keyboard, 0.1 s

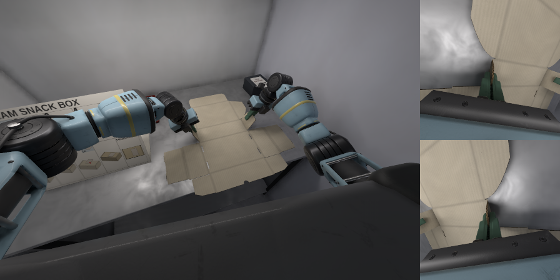R 192 494 515, -38 92 5, 89 35 31, 2. L -78 493 429, 28 92 27, 90 -35 25, 2. Base. Head -11 53. Camera 544, 0 80 60, 100 0 0

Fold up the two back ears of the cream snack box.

R> d6 r5 s7 i4 q4 j4 x2 L> r4 s10 i6 e3 l1 x1
